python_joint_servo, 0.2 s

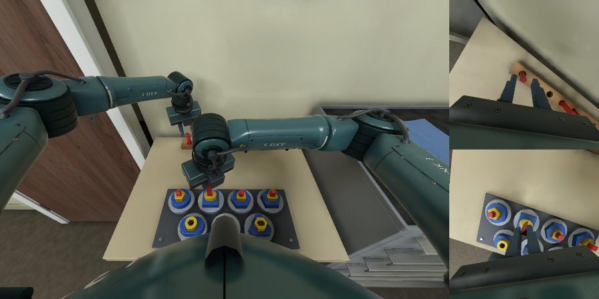R joints 79 12 -87 112 -111 90 67, 364 46 122, 18 10 -98, 51 -86 0, 13. L joints 92 17 -110 59 -89 70 67, 628 148 90, 19 8 -98, 41 -91 1, 31. Torso joints 386. Base. Head 0 46. Camera 110 0 515, 70 0 -72, 0 -100 0
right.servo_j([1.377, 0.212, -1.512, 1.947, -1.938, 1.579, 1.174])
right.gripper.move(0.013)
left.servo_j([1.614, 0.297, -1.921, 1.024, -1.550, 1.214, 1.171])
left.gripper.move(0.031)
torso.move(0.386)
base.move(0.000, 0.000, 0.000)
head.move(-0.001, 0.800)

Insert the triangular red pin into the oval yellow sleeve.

right.servo_j([1.368, 0.213, -1.521, 1.942, -1.950, 1.570, 1.171])
right.gripper.move(0.000)
